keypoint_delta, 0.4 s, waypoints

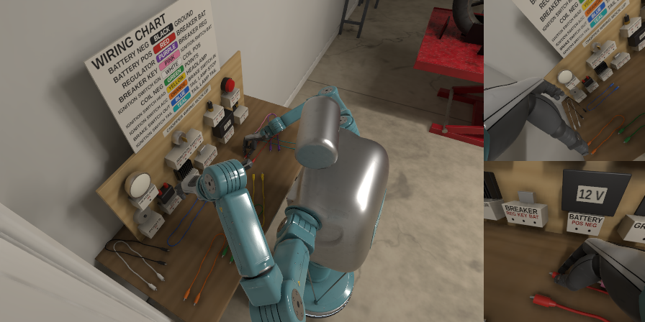R -45 1110 934, -32 82 -48, -79 5 62, 0, tips 15 37 124, 16 55 125, 6 45 63. L -147 644 381, 0 100 0, 87 0 -49, 96, tips 15 12 123, 21 -106 124, 4 -106 125. Base. Camera 1927, -5 78 62, 100 6 0

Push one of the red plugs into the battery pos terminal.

R500501500t501508498i501493498m500500500 L500500500 B500500500
